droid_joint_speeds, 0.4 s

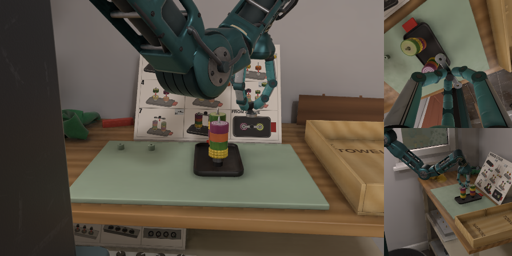R joints 38 41 85 38 -105 129, 519 -264 167, 0 0 -100, -86 -50 0, 13, tips 0 -11 151, 15 9 153, -14 8 152. Torso joints 714. Camera -232 -166 331, 96 3 -28, 3 -100 0

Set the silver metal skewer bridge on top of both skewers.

[-0.24, 0.05, -0.09, -0.11, 0.14, 0.14, 1.00, 0.000, 0.000, 0.000, 0.000, 0.000, -0.003, 0.000, 0.002, 0.002, 0.000]
